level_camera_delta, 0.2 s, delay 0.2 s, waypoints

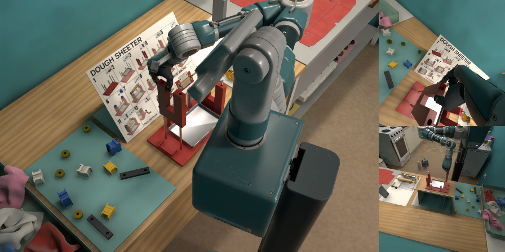R -77 922 857, 11 99 -10, -75 15 65, 17, tips 16 24 124, 16 67 125, 6 45 63, -10 43 56, -22 42 51. Base. Camera 1220, 0 80 60, 100 0 0

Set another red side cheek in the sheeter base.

R500509501500500500485t504539483i505465484m500499500r500500500l500500500 B500500500
